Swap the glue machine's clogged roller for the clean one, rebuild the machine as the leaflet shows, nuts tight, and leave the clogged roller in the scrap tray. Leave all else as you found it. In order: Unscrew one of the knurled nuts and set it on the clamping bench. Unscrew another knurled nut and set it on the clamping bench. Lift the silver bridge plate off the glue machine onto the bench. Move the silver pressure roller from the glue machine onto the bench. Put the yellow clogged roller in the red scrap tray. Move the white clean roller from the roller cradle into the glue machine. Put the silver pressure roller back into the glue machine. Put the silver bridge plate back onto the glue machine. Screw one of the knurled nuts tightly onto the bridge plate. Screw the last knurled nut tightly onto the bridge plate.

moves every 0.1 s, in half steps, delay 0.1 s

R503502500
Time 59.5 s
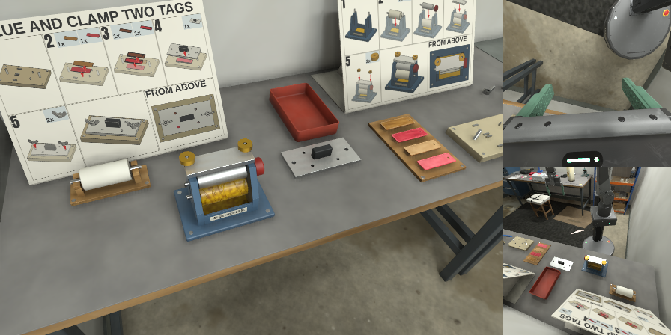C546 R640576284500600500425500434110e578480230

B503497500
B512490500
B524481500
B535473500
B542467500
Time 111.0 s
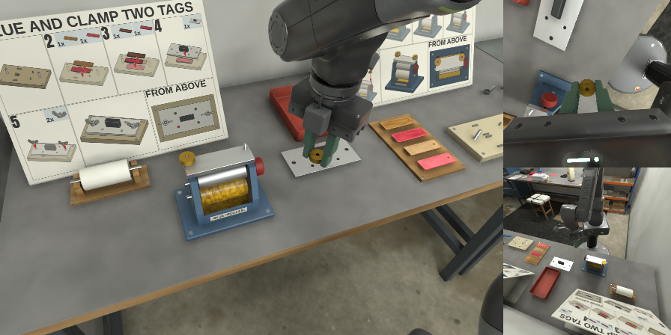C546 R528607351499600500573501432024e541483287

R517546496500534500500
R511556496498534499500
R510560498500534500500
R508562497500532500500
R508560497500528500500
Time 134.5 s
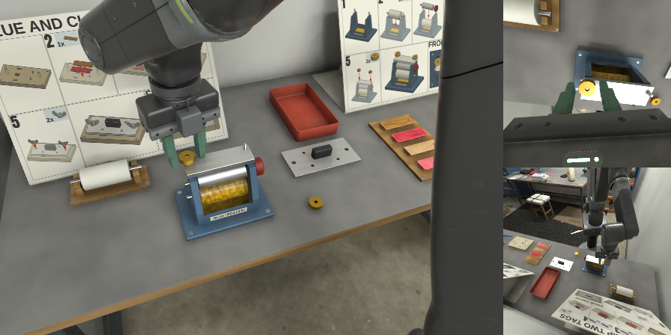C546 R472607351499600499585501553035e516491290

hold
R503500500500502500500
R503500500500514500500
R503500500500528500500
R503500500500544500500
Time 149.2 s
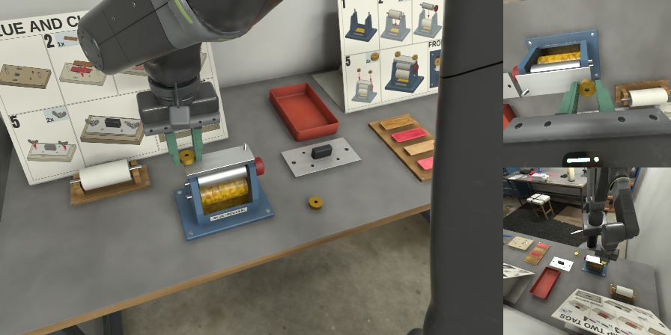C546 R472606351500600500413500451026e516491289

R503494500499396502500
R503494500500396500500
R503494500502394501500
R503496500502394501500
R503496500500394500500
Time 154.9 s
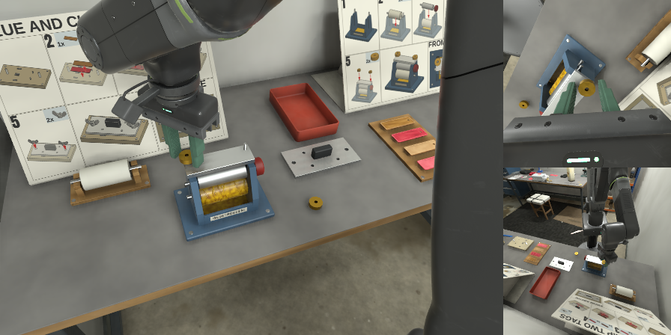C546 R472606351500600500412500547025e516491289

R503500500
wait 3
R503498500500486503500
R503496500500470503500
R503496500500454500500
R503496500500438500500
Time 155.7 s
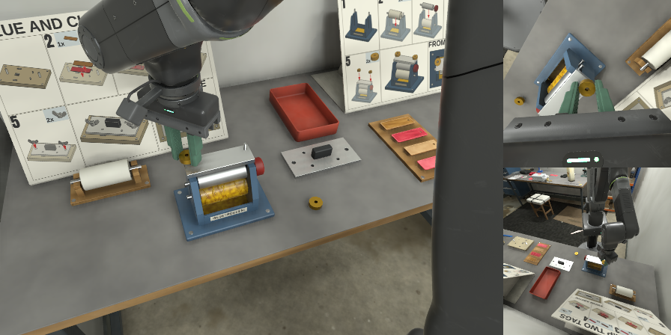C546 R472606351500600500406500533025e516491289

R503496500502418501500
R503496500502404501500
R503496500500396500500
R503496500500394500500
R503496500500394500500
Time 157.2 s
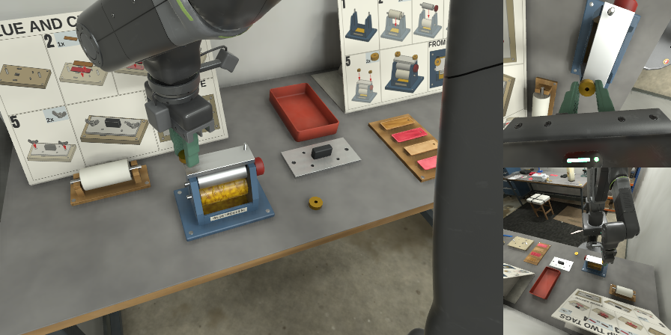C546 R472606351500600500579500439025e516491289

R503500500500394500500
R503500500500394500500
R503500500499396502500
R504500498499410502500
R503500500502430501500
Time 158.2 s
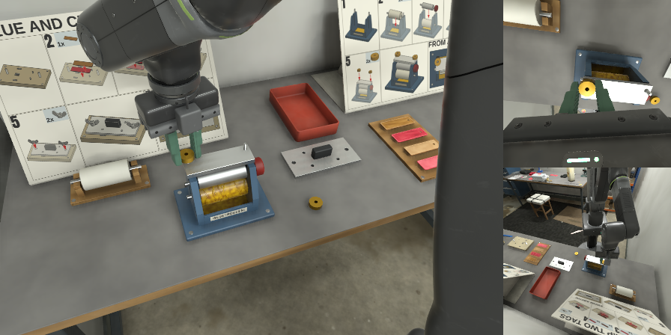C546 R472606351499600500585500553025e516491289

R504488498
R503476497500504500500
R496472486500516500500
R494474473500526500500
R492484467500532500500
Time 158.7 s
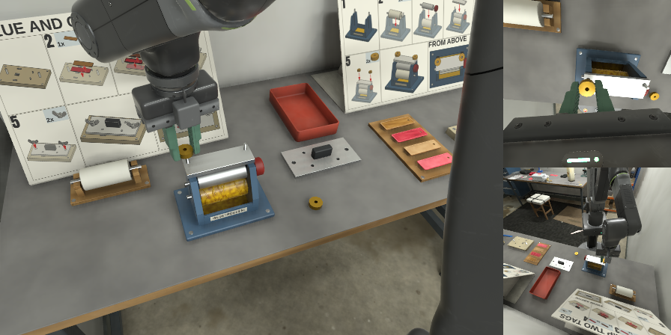C546 R471601348500600500588500547024e518489285

R492494464499536502500
R490502462499536502500
R490504462500536500500
R490504462498534499500
R492504461497534500500
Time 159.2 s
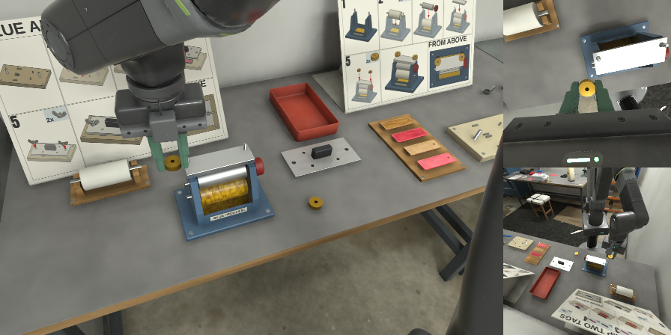C546 R468600339500600500599500515024e519487280

R489504461499536502500
R489504461500536500500
R489504461500536500500
R490506462500536500500
R492508464500534500500
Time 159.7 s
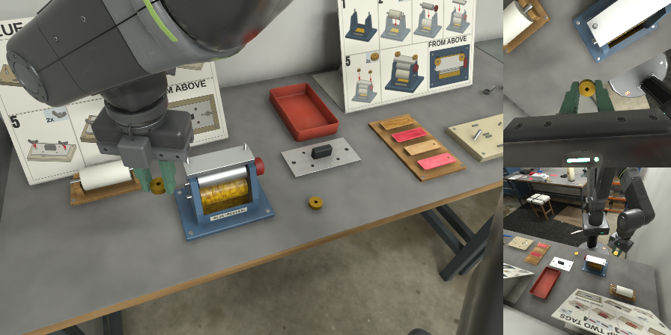C546 R464601328499600500598501482024e518486275

R491512465500534500500
R492518469499536502500
R495526472499536502500
R496532478500536500500
R496540483500536500500
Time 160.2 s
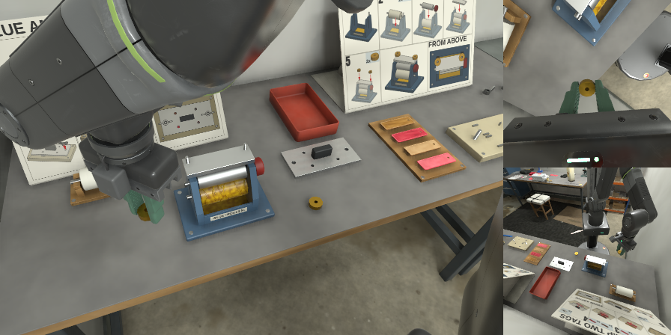C546 R462606320499600500587501450024e515486273

R499550489500534500500
R501560493500534500500
R501564496499534502500
R501562496499534502500
R501554498500528500500
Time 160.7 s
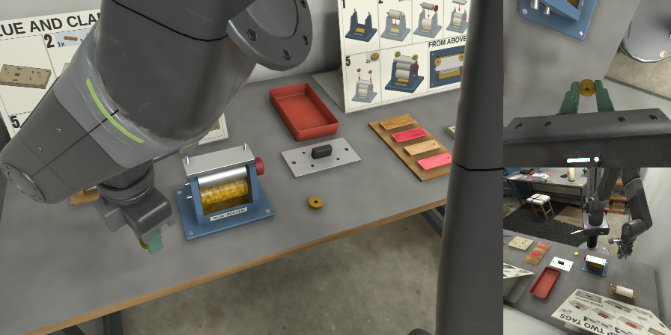C546 R461621317500600500566500425024e506492277

R503544497500520500500
R503536497500514500500
R504528498502508501500
R503522500502504501500
R503516500
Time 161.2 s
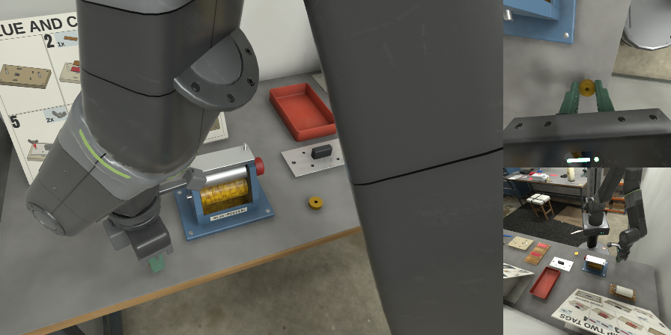C546 R460632317500600500554500416024e500497280

R502512501
R502510501
R503508500
R503508500
hold
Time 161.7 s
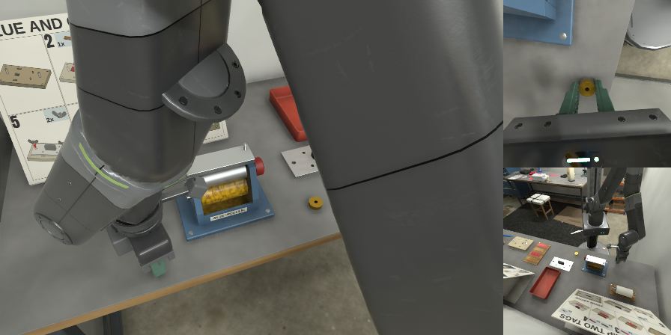C546 R460635317500600500553500415024e498498281

hold
hold
hold
R503500500500500500518
hold
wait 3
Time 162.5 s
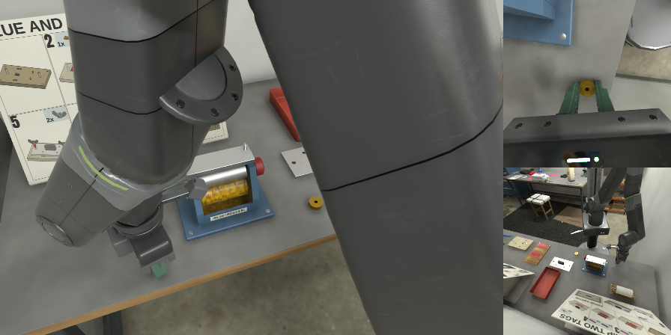C546 R460636317500600500553500415040e498498281

hold
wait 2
R503490500
R503476500500500500505
R504464498
R506454500500502500504
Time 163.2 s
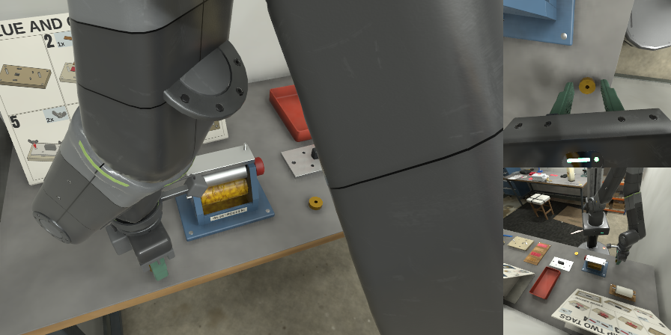C546 R460632317500600500553500415042e501496280

R506442502500504500500
R506430505500506500500
R506420505500506500500
R506414505500508500505
R509412514500508500500
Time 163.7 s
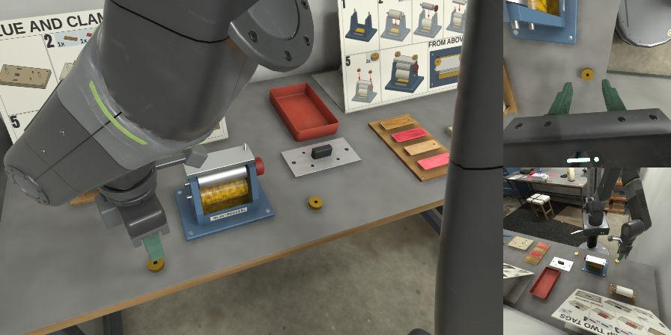C546 R461614318500600500550501413046e513487274

R517418523500510500507
R528432541498510499500
R541450554498510499500
R548474566500508500500
R552490572500508500500
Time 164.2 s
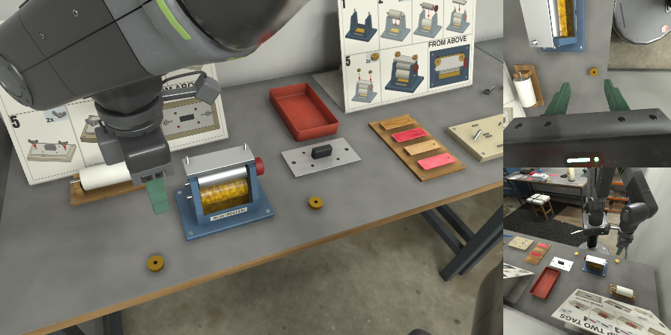C546 R468596328500600500542500409053e524483274

R552498572500508500500
R551502566500506500505
R547504559501504498500
R542506555501506498503
R536512547
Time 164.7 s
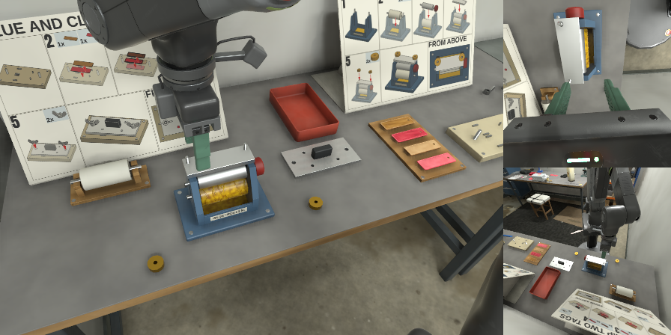C546 R480596346500600500536500407058e525485283

R529520536502504501500
R518528521
R511530509
R506526502
R503518500
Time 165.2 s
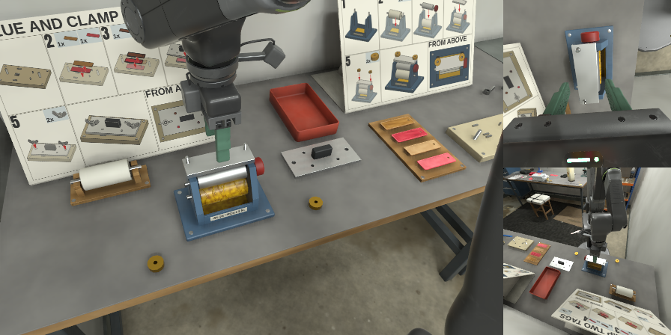C546 R485602353500600500534500406056e524488288

R503508500500500500500
hold
R503500500
hold
R503502500500500500503
R503508500
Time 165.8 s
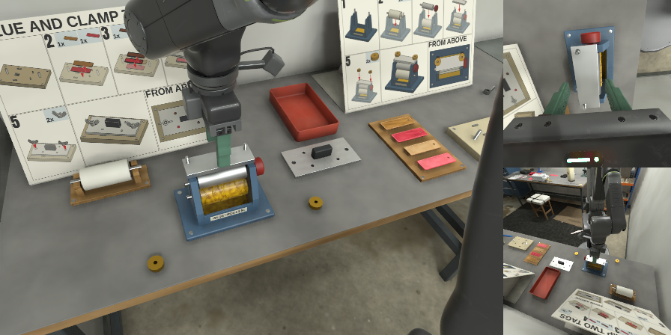C546 R485603353500600500534500406056e523488289

R503516500500500500495
R504522498
R504522498500500500491
R503520500
R503514500
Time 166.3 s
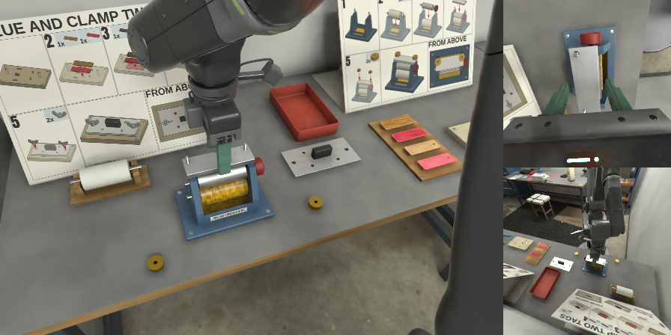C546 R485609353500600500534500406050e521490291

R504508501
hold
hold
R503500500500500500460
R503500500500500500460
R503500500500500500460
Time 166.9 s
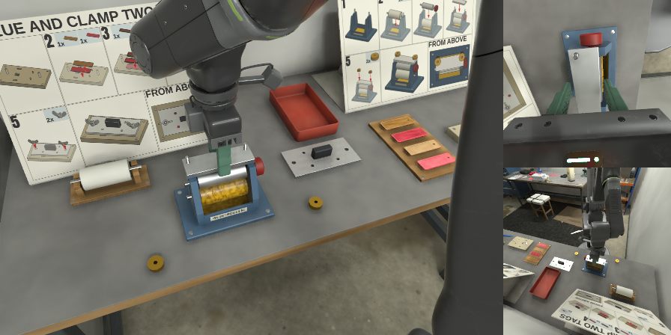C546 R485609353500600500534500406050e521490291

R503500500500500500460
R503500500500500503490
R503500500500500503490
R503500500500500500490
hold
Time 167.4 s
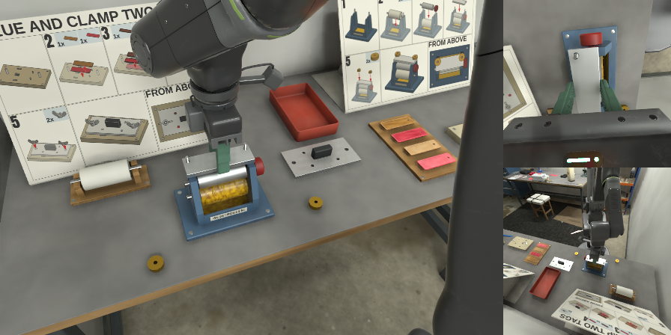C546 R485609353500600500534500406039e521490291

hold
R503500500
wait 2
R503494500
R503488500
R503484500
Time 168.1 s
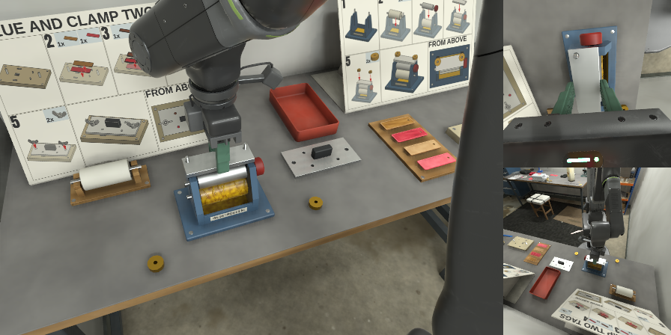C546 R485608353500600500534500406039e521489291

R503484500
R503484500
R503486500
R503486500
R503486500
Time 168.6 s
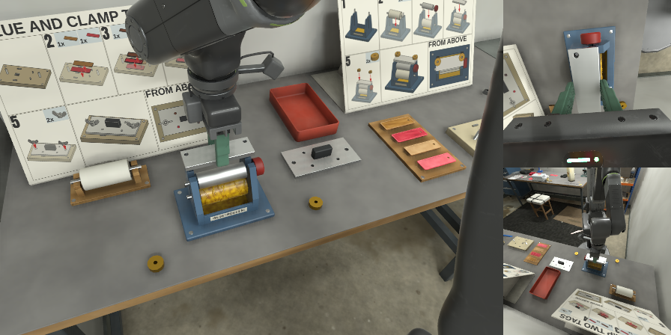C546 R485604353500600500534500406039e523488289

R503486500
R503488500
R503492500
hold
hold
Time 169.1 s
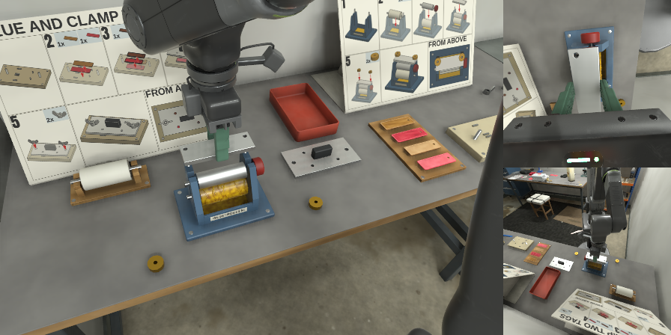C546 R485602353500600500534500406039e524487288

hold
R497492495
R488484489
R473482482
R460488473
R446492464
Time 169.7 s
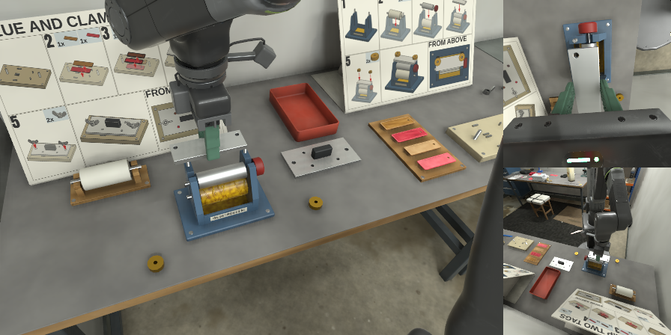C546 R479599349500600500534500406039e523487285

R436496458
R429498451
R426500448
R423502449
R420504449
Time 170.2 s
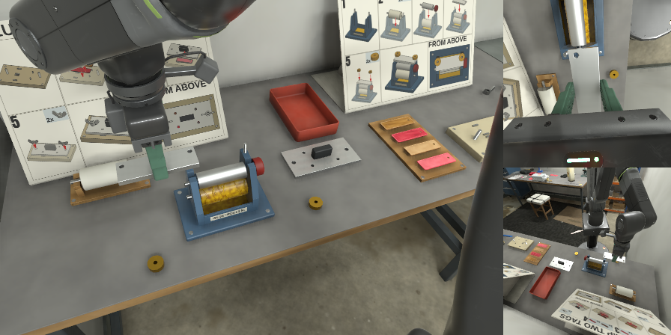C546 R459598336501600500534500406039e515488280

R423508449
R424516450
R435536456
R446558464
R467574477
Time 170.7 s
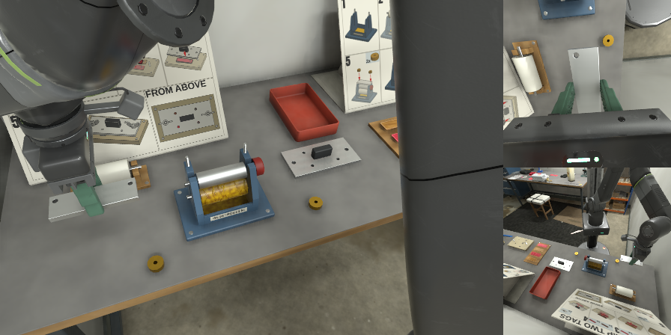C546 R440606324501600500534500406039e502494277

R485580487
R495578493
R500570497
R503558500
R503546500
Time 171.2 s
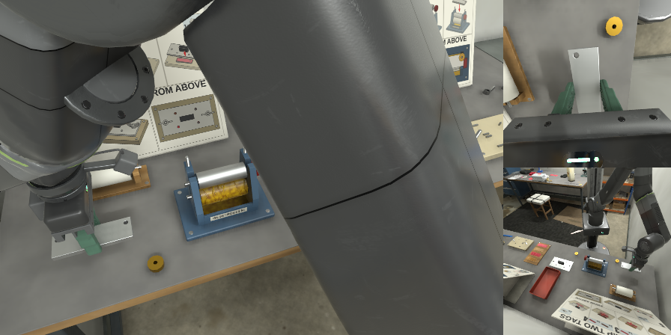C546 R437626322500600500534500406039e492503281

R503536500
R501526498
R501520498
R503516500
R503512500
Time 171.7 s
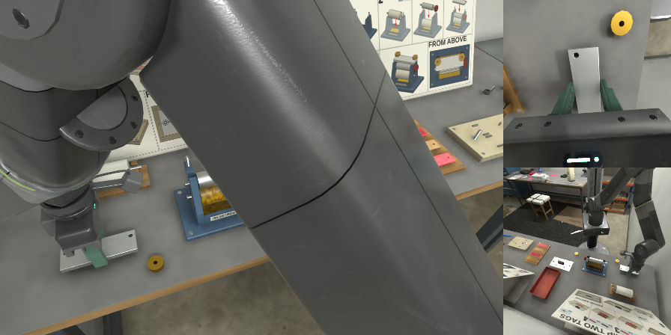C546 R436634322500600500534500406039e488506282

R503510500
R504510498
R504508498
R503504500
hold
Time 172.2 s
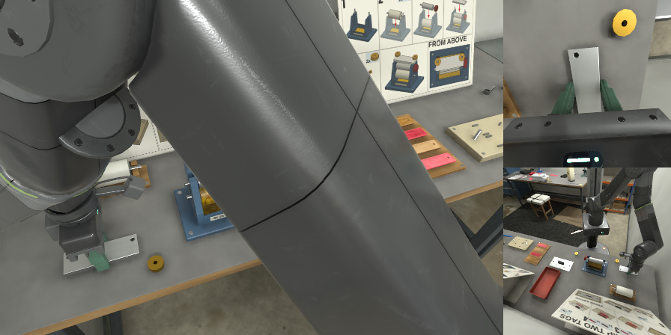C546 R437636322501600500534500406039e487508283

hold
R503502500502500501515
hold
hold
R503502500499500502500
hold
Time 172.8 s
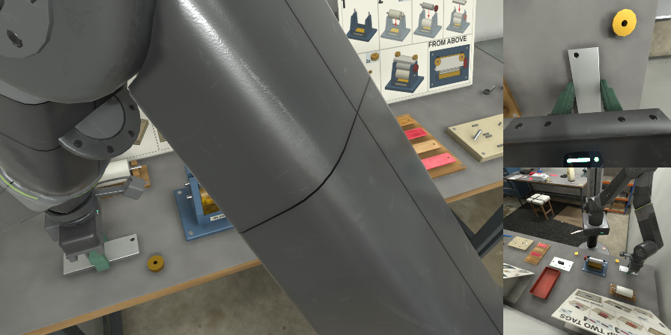C546 R437636322500600500534500406054e487508283

hold
hold
hold
R503488500
R503476500
R504462501
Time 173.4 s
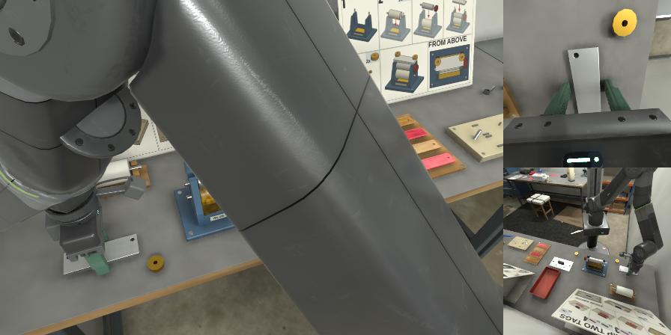C546 R437635322500600500534500406054e488506282

R506454502500500500503
R509440502
R510428504
R512418505
R516414506500500500493
